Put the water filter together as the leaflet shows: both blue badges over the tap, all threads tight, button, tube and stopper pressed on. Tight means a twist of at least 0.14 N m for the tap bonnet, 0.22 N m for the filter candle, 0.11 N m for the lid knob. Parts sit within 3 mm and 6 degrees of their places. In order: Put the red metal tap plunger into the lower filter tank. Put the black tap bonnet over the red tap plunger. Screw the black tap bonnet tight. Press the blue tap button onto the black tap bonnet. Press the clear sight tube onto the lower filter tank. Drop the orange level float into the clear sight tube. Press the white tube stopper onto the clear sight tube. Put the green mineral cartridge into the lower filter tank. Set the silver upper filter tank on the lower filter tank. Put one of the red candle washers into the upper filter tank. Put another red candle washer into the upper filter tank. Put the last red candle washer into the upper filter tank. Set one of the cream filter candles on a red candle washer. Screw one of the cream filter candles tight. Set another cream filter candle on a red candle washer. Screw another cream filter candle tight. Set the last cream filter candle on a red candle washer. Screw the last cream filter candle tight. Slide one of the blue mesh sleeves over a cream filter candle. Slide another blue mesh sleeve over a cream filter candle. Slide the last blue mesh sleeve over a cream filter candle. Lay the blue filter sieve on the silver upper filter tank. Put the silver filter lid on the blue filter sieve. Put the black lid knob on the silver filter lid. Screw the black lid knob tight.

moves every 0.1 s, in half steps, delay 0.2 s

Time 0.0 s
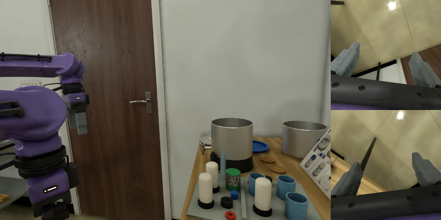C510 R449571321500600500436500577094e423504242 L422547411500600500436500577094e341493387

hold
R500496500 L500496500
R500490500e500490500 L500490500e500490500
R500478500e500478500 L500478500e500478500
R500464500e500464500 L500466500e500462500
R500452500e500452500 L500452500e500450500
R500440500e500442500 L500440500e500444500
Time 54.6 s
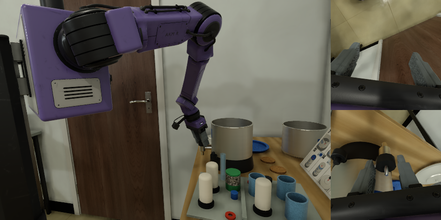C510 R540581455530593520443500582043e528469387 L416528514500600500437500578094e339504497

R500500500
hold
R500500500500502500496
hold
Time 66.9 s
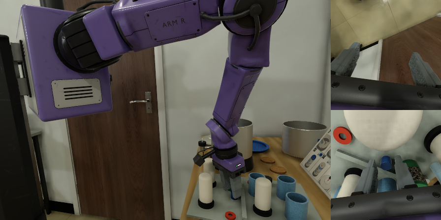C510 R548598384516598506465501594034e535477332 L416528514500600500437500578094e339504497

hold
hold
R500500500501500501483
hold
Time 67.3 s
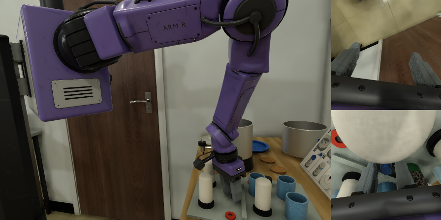C510 R548599384517598506465500594034e536477332 L416528514500600500437500578094e339504497

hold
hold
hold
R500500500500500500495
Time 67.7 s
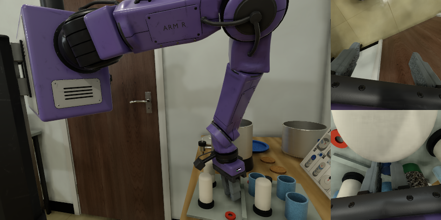C510 R548599384516598506465500594021e535477331 L416528514500600500437500578094e339504497

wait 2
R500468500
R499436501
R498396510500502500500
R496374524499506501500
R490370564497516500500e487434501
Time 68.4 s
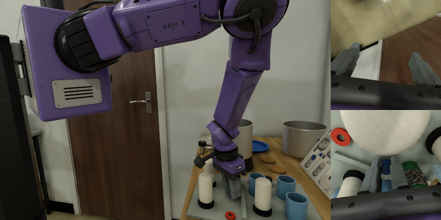C510 R549595384516598507465499594021e534473328 L416528514500600500437500578094e339504497

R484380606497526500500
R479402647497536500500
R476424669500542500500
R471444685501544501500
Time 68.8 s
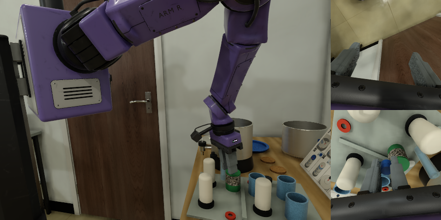C510 R547576394517598505473500596021e533464332 L415528514500600500437500578094e339504497

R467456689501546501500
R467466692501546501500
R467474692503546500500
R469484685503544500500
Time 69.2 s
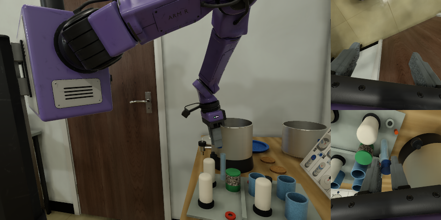C510 R544567421517598500496501600021e535461358 L416528514500600500437500578094e339504497

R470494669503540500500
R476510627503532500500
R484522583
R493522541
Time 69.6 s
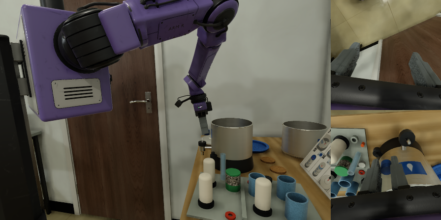C510 R539564448517598496519501598021e530467381 L416528514500600500437500578094e339504497

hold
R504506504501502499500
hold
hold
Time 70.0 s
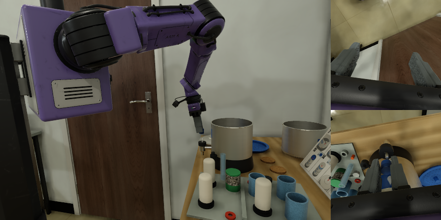C510 R537567456517599496525500597021e528470386 L416528514500600500437500578094e339504497

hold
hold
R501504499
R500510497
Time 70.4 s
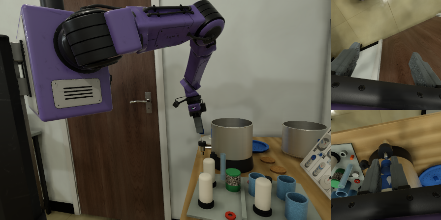C510 R537567456517598495525500597021e528470386 L416528514500600500437500578094e339504497

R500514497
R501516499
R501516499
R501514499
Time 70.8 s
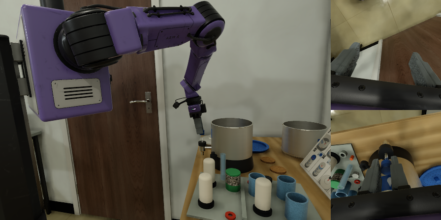C510 R537569455517598495525500597021e528471386 L416528514500600500437500578094e339504497

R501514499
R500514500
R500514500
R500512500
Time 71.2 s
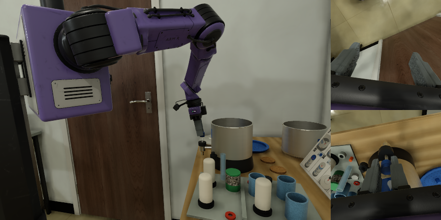C510 R538571455517598495525500597021e528472387 L416528514500600500437500578094e339504497

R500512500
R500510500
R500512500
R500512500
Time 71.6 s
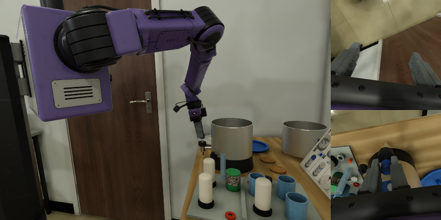C510 R538573455517598495525500597021e528474387 L416528514500600500437500578094e339504497

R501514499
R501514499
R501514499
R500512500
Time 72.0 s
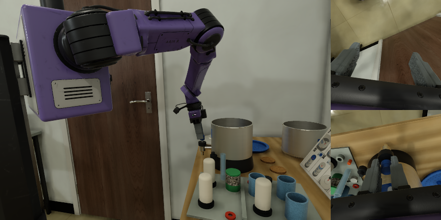C510 R538575455517598495525500597021e528475388 L416528514500600500437500578094e339504497

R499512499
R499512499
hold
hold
